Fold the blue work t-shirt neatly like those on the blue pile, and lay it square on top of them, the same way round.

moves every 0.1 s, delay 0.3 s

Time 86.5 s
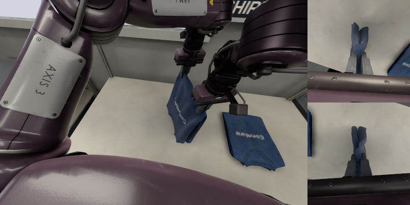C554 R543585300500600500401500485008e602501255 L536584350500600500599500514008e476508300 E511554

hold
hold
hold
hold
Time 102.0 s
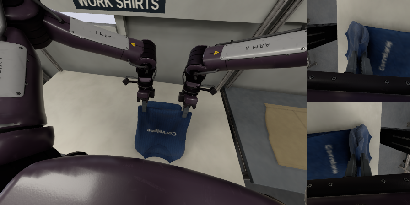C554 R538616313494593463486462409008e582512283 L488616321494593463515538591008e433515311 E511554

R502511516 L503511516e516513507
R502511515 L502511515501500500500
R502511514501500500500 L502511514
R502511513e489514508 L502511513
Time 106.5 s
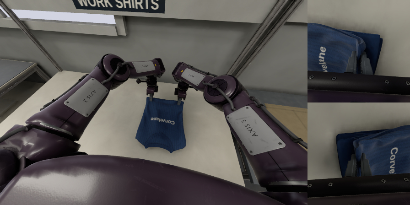C554 R544654357496598479484479404008e552557298 L495654366496598479516521596008e464553317 E511554

R500508499504500500500 L500508500503500500500
R502505498 L500505499502500500500
R501503497501500500500 L500502498502500500500
L499500498
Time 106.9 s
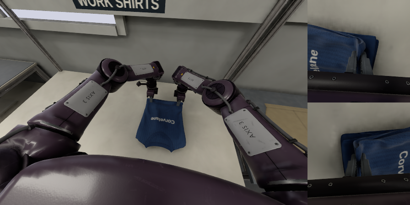C554 R545660359497599485484484403008e552561297 L495660368498599485515516598008e462557317 E511554

hold
L499499498
hold
hold
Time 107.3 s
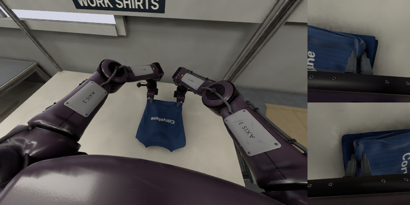C554 R545662360497599486484486402008e552563297 L495661368497599486516514598008e462558318 E511554

hold
R501498496 L499498497
R501498495
hold
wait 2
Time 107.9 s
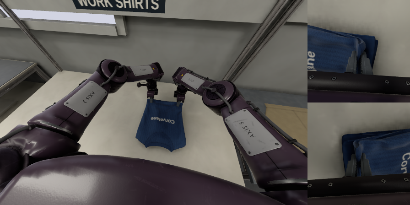C554 R545661360497599486484486402008e553562297 L495661368497599487516514598008e462558318 E511554

R500499496501500500500
R500500497 L499500498501500500500
R501502498502500499500 L499502500502500500500
R500503499 L499504501502500499500
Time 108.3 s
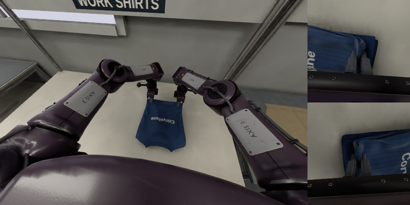C554 R545661360497599486484486402008e553562297 L495661368497599487516514598008e462557318 E511554

R500504500503500500500 L498504501502500499500
R499505500 L498505501503500500500
R501505500503500500500 L499506500503500500500
R500505499 L500506500e506513496
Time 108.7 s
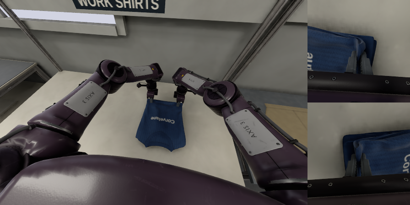C554 R545663360498599488484488402008e553563297 L495663369498599489516512598008e461558318 E511554

R500505498502500499500 L499505500502500500500e505514496
R500505498502500499500 L499505499502500500500
R500503498 L498504499
R501503497 L499503499501500500500
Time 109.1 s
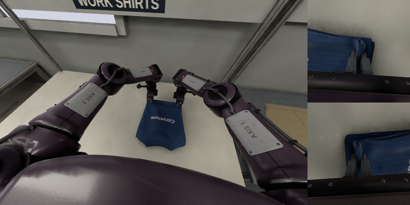C554 R545665362498600491484491402008e554564297 L495665370498600492516509598008e461560318 E511554

R501503497 L500502498
R501503497501500500500
hold
hold
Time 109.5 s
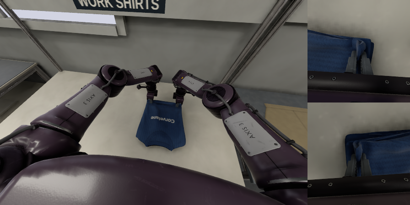C554 R545666362499600493484493402008e553565297 L495667371498600493516507598008e461562318 E511554

hold
R502499498 L500499498501500500500
R502496498501500500510 L500496499501500499510
R501496499 L500496500501500499500
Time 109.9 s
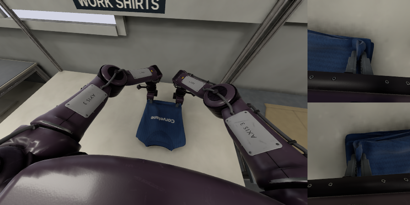C554 R545667362499600493484493402008e554565297 L495667371498600493516507598008e461562318 E511554

R502496499502500500520 L500497500502500500520
R500497499 L500497501502500500500
R502498501502500499529 L500498501502500500529
R501499502503500499500 L500499502503500499500
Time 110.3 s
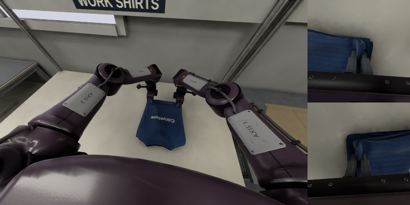C554 R545666363499600494484494402008e555564297 L495665371499600494516506599008e459561318 E511554

R501498503504500499535 L500499503504500499512
R502498503504500499500 L500498504504500500500
R502499502504500500520 L501498503503500500500
R502499501503500500500 L501499502503500499500
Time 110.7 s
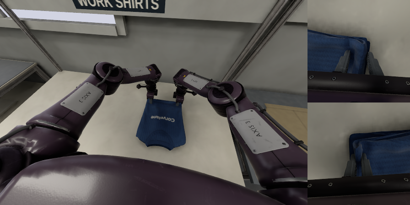C554 R545665364500600498484498401017e557563297 L495665373500600498516502599043e457560318 E511554

R501499501503500500500 L500499502503500499500
R501499502504500499500 L500498504504500500500
R502498504505500499500 L500498506505500500500
R502497506506500499500 L501497507506500499500
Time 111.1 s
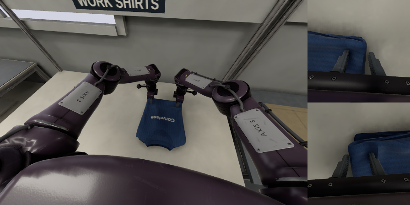C554 R545665367500600503484503401044e559562297 L495665375500600503516497599043e455560319 E511554

R503495508508500499500 L502495508508500498500
R502494508508500499500 L502494508508500499500
R502493507507500499500 L501493508507500499500
R501491506506500499500 L501491506506500499500
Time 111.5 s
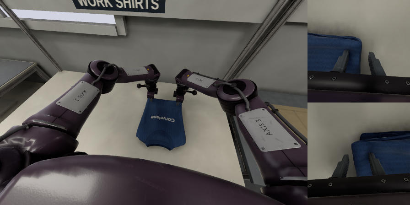C554 R546665370502599511484511402044e562560297 L496664378501599511516489598043e453559319 E511554

R502488505505500499500 L501488505505500499500
R501483502 L500483502
R500478498 L500479498
R499474493497500501500 L499474494497500500500
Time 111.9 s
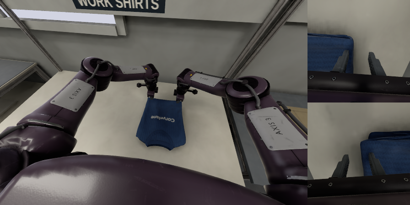C554 R547661374503598521484521404044e568558297 L497661382503598521516479596043e449557320 E511554

R499472489494500501500 L498471490494500501500
R499470486492500501500 L498470486492500501500
R497471482491500501500 L497472482491500502500
R497475480491500502500 L496475480491500502500
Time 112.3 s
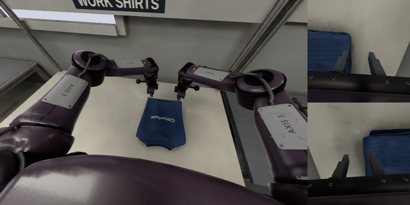C554 R547652373503598519484519403044e571552296 L496651382503598519516480597043e446551320 E511554

R497479480491500502500 L497479480491500501500
R498485483493500501500 L497485483493500501500
R498490487495500501500 L498491487495500501500
R499495492497500500500 L498495493497500501500
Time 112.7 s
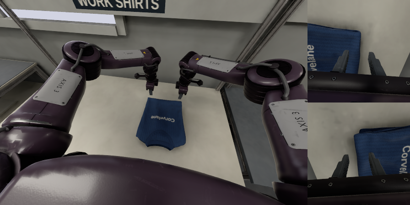C554 R546640366501600507484507401044e572544296 L495640375501600507516493598043e445545320 E511554

hold
hold
hold
hold
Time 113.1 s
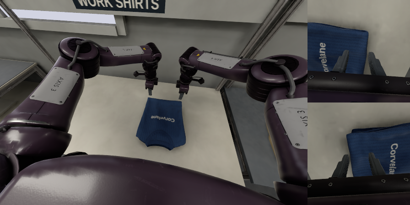C554 R545636362500600500484500401044e572542296 L495636371500600500516500599043e445542320 E511554

L500499498
R500500499
hold
R500500499 L500500499
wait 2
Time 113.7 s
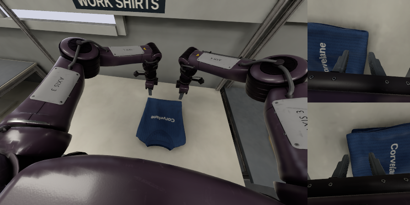C554 R545637362500600500484500401044e571542296 L495636371500600500516500599043e445542320 E511554

hold
R501499495500500500540 L499499495500500500540
R501499491500500500540 L497499492500500500540
R501499485500500500540 L495499487500500500540e493495499
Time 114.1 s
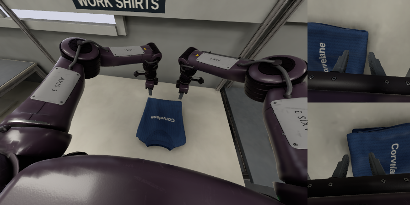C554 R545637363500600500484500401044e571542296 L495637371500600500516500599043e445542320 E511554

R501499479500500500540 L494499482500500500540e488495499
R502499474500501500540 L491499477500500500540
R502499470500501501531 L489499473500500500540
R504500465 L487500470500500500530
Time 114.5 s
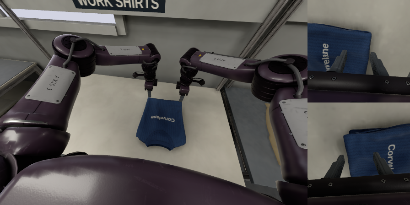C554 R545636358500600500484500401072e575541295 L493636367500600500516500599058e442540319 E511554

R506499463500500500500e524494488 L486499467
R507499460 L485499465
R508499459 L483499464
R510500458 L482500464499501500500
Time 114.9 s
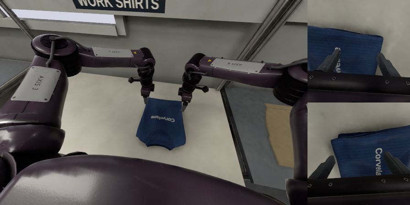C554 R546637345500600500483500401110e587540290 L488637356500600501516500599084e431540318 E511554

R512501458 L481500464
R514502460499501500500 L479501466e474498489
R515502461 L477502468
R516503463e521500479 L476504470500500500500
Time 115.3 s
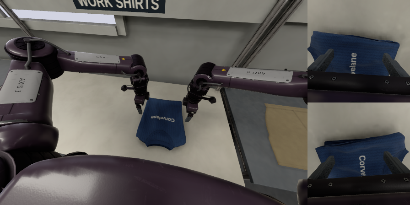C554 R550637327500600501483501401110e599538283 L481637341500600500517500599110e418540315 E511554

R516504465e519500479 L475504472500501500500
R516504469 L476504476
R515504473 L478504480
R513504478 L482504484
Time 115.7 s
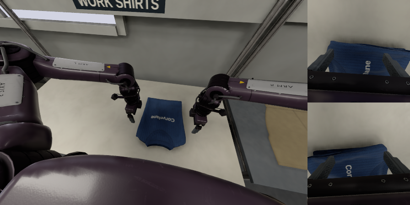C554 R557638311500600500483500402110e610538273 L470638327500600500517500599110e406540310 E511554

R511503482500501500500 L485503487
R508502487 L489502490
R504501491 L493501493
R502500496
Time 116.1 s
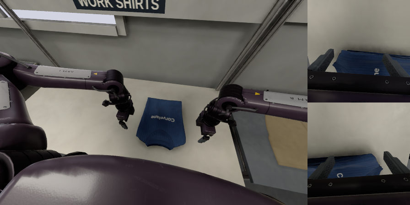C554 R563640301500600500482500402110e618539264 L461640320500600500518500598110e397541303 E511554

hold
hold
hold
hold
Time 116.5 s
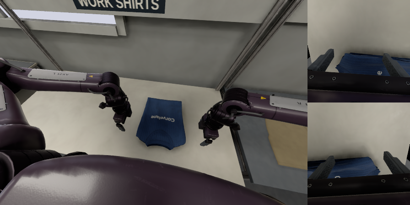C554 R565641298500600500482500402110e620540260 L459640318500600500518500598110e393542301 E511554

hold
hold
hold
hold
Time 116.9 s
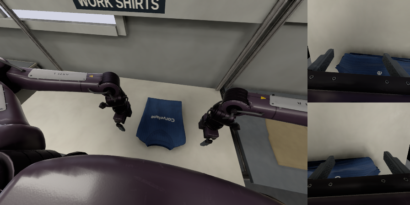C554 R565641298500600500482500402110e620540260 L459640317500600500518500598110e393542301 E511554

hold
hold
hold
hold
